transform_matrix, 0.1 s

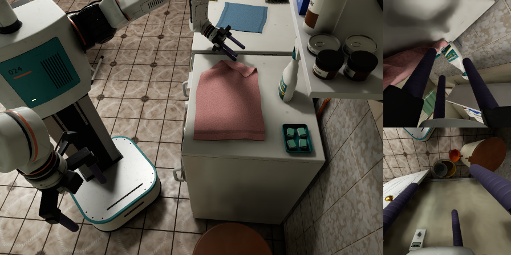R 591 -95 1212, 0 0 -100, 0 100 0, 116. L 254 784 917, 92 20 -33, -4 90 43, 64. Camera 951 -16 1789, -48 33 -81, 64 77 -5
right matrix: -1.000 0.000 -0.002 0.591 0.000 1.000 -0.002 -0.095 0.002 -0.002 -1.000 1.212; gripper: 0.116
left matrix: -0.386 -0.044 0.921 0.254 0.379 0.903 0.202 0.784 -0.841 0.427 -0.332 0.917; gripper: 0.064

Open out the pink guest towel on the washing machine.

right matrix: -1.000 0.000 -0.001 0.591 0.000 1.000 -0.001 -0.096 0.001 -0.001 -1.000 1.212
left matrix: -0.411 -0.032 0.911 0.241 0.401 0.891 0.212 0.794 -0.819 0.453 -0.353 0.920; gripper: 0.066
